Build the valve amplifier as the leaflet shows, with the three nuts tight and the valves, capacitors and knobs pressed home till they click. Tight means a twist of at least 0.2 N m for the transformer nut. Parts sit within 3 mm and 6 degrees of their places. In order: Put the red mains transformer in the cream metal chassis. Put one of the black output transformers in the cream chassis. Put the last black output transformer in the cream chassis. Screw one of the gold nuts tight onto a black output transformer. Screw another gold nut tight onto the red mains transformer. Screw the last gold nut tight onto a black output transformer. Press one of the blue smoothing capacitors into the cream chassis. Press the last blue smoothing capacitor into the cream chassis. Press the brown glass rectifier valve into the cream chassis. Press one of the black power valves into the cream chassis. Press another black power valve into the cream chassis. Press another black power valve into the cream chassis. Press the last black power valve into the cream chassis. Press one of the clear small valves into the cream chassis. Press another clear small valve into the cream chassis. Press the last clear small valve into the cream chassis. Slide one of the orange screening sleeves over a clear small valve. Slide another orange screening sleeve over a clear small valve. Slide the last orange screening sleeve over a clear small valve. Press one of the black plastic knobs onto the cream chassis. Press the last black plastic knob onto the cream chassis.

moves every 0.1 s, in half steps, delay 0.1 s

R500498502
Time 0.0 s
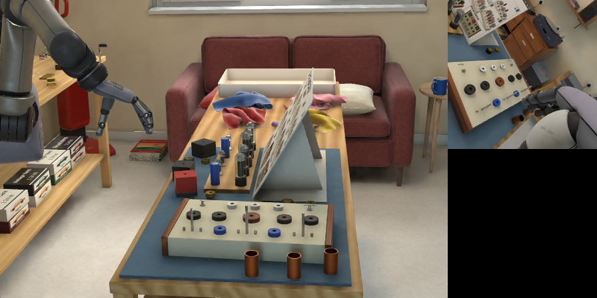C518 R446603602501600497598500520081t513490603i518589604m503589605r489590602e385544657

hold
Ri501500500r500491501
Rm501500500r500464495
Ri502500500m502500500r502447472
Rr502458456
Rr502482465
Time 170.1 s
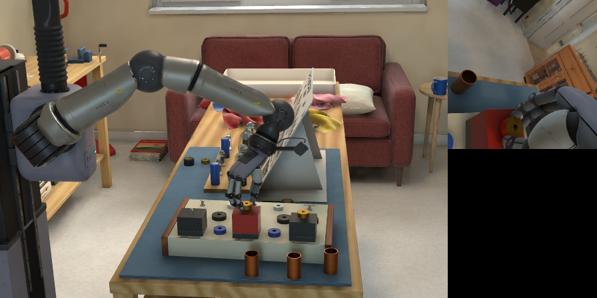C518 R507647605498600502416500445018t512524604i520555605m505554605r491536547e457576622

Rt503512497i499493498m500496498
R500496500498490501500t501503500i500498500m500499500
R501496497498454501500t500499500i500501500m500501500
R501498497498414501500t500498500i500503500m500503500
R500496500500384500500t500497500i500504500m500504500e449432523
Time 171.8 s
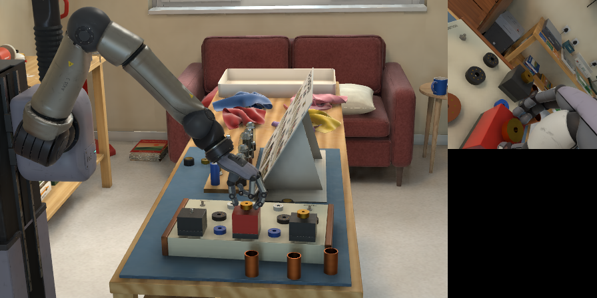C518 R508647604499600496597500475034t513516604i520562605m505563605r491534555e430552605

R501500502500406500500
R500498500500406500500e469656320
R499498498500402500500
R499496496500396500500
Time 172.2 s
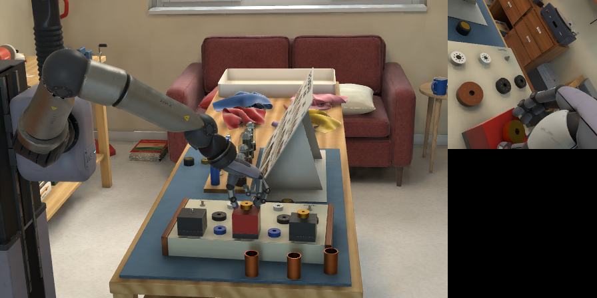C518 R509647605501600497595500531034t513516604i520562605m505563605r491534555e424569571

R499496496500388500500
R498498501501380497500
R499498503501374497500
R499498504502372499500
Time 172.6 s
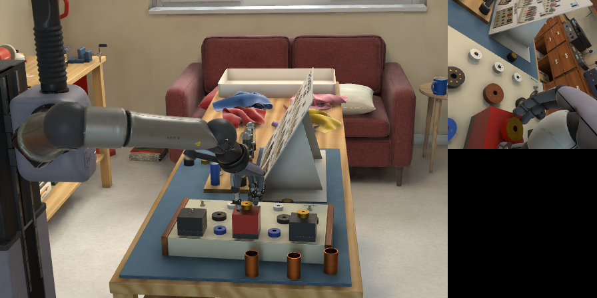C518 R509647604502600497558501582034t513516604i520562605m505563605r491534555e427589561

R499498504500370500500
R499500504500370500500
R497500505500384500500
R497498505500422500500
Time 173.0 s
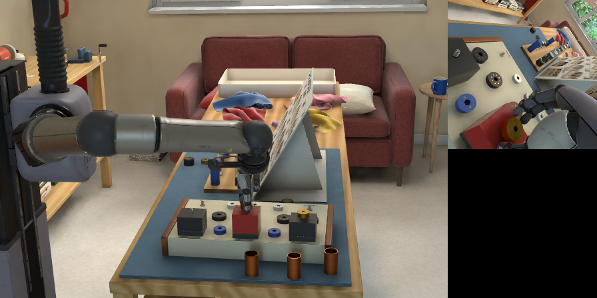C518 R508647605503600500485500599034t513516604i520562605m505563605r491534555e442594569

hold
hold
hold
hold
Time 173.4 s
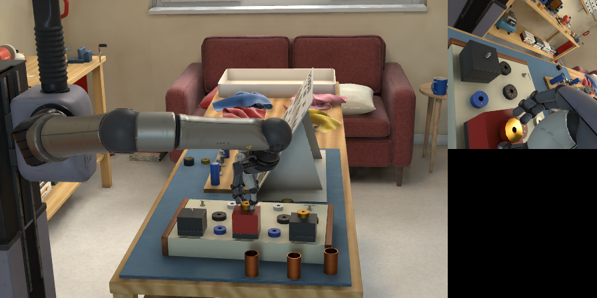C518 R508647606503600502452500588034t513516604i520562605m505563605r491534555e449595576

R500500500t500505500i500495500m500496500
R500502500500502500500
Rt500505500i500495500m500496500
R498500501500510500500t500504500i500495500m500496500
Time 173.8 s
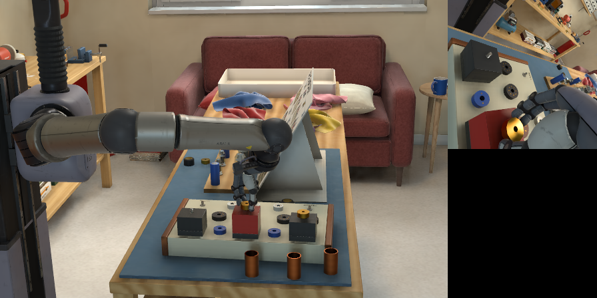C518 R508647605503600502453500588026t513520604i520558605m505559605r491534555e449595576

R498498501500544500500t500504500m500496500e470500466
R499498503500586500500t500499500i499500500m500496500
R498498501500614500500t501510498i499495499m500497499
R498498501499626498500t502522492i498489496m500491496r500500498
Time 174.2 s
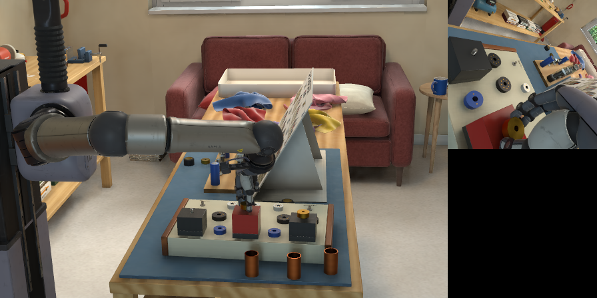C518 R508648605503600500482500598022t512521605i520556606m505556605r491534555e444595571

R498496501499628498500t504532486i497483494m499485493
R499496503501628497500t504529487r500500498e415468461
R501496502501624497500t503529487i497482494m499484493r500500498
R501496504501618497500t503527489i498483494r500500498
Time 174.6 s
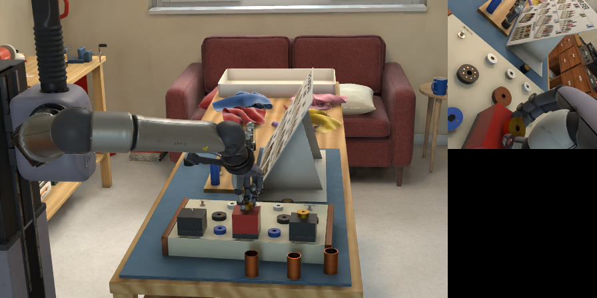C518 R508648604502600497555501584018t513525604i519555605m504556605r491534553e429590562

R501496504501608497500t502525489m501486494r500500498
R501498504501602497500t501523491i499486495m502489496r500500498e497368585
R501498502502598499500t500518494i499489497m501492497r500500498
R500496500502596499500t501516495i498492498m500493498r500501498
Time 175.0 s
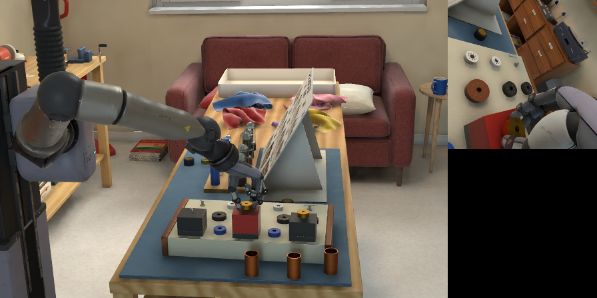C518 R509648604501600496594500534018t512524604i521553605m505555605r491534550e424575567

R500496500500596500500t502514496i498493498m500494498r500501498
R500496500500600500500t503507499i498496499m500497499r500501498e538420707
R500496500499612498500t502506499i499496499e536460678
R500498500499622498500t502508498r500501499
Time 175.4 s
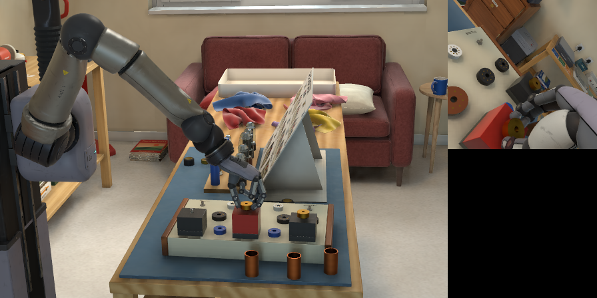C518 R508647604499600496597500477020t512523604i520554606m505556605r491535548e429553599

R500498500499628498500
R498498501499628498500t502511497i498495498m500496498e546524573
R498498501499628498500t502514496i498493498m500494498
R498498501500628500500t502518494i498492497m500493497
